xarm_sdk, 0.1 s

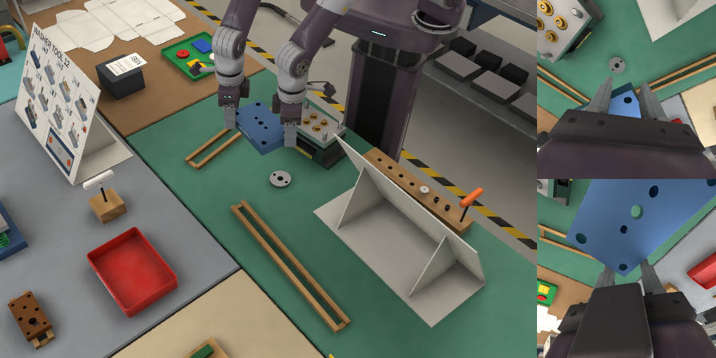R 581 -117 1063, -1 -2 -100, 87 50 -2, 47. L 546 43 1062, -1 1 -100, 86 51 0, 47. Base. Camera 1385 559 1974, -55 -39 -74, -57 82 0
right.set_servo_cartesian([580.8, -116.6, 1063.4, -179.1, 0.9, 120.1])
right.set_gripper_position(422)
left.set_servo_cartesian([546.4, 43.1, 1062.1, -179.7, -0.7, 120.5])
left.set_gripper_position(428)
base.move(0.0, 0.0, 0.0)

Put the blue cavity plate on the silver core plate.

right.set_servo_cartesian([582.5, -109.1, 1067.1, -179.8, 0.1, 118.8])
right.set_gripper_position(393)
left.set_servo_cartesian([545.7, 35.4, 1065.1, -179.7, 0.1, 119.0])
left.set_gripper_position(398)
base.move(0.1, 0.2, 0.0)
